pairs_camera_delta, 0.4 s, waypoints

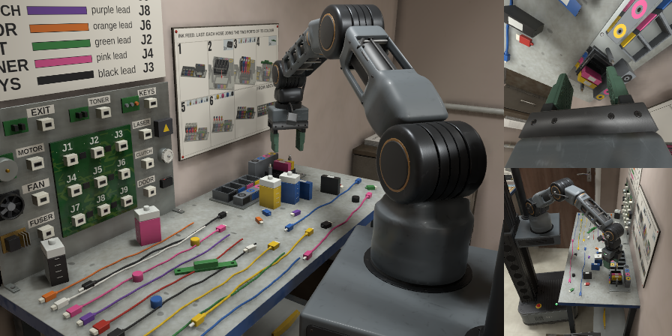R 94 -59 1251, 0 95 32, -98 7 -20, 56. Base. Camera 1301, 0 -95 -32

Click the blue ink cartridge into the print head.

position x=+11 y=+2 z=-25 rotation rx=+0.0 ry=-33.8 rz=-11.2 | base forward=+0 left=+0 turn_left=+0.0
